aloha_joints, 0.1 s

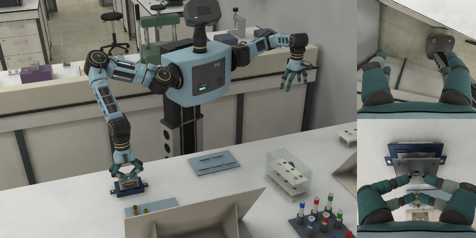R joints 51 130 -83 125 -84 46 105, 247 -527 64, 19 -4 -98, 34 94 3, 22, tips 19 -19 109, 19 20 110, -19 10 105, -19 -10 105. L joints 97 109 -77 134 -78 106 -64, 278 402 211, 0 0 -100, 0 -100 0, 112, tips 19 66 131, 19 -66 131, -19 -66 131, -19 66 131. Torso joints 755. Base. Camera 1361 -1053 988, -72 50 -48, 59 81 -4
[1.696, 1.911, -1.340, 2.336, -1.355, 1.851, -1.120, 1.00, 0.019, 0.066, 0.131, 0.019, -0.066, 0.131, -0.019, -0.066, 0.131, -0.019, 0.066, 0.131, 0.888, 2.264, -1.447, 2.177, -1.461, 0.803, 1.837, 0.20, 0.019, -0.019, 0.109, 0.019, 0.020, 0.110, -0.019, 0.010, 0.105, -0.019, -0.010, 0.105, 0.755, 0.000, 0.000, 0.000]

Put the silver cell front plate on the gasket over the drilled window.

[1.696, 1.912, -1.340, 2.336, -1.355, 1.851, -1.121, 1.00, 0.019, 0.066, 0.131, 0.019, -0.066, 0.131, -0.019, -0.066, 0.131, -0.019, 0.066, 0.131, 0.880, 2.250, -1.461, 2.171, -1.477, 0.785, 1.847, 0.07, 0.019, -0.013, 0.106, 0.019, 0.010, 0.104, -0.019, 0.010, 0.106, -0.019, -0.010, 0.106, 0.756, 0.000, 0.000, 0.000]
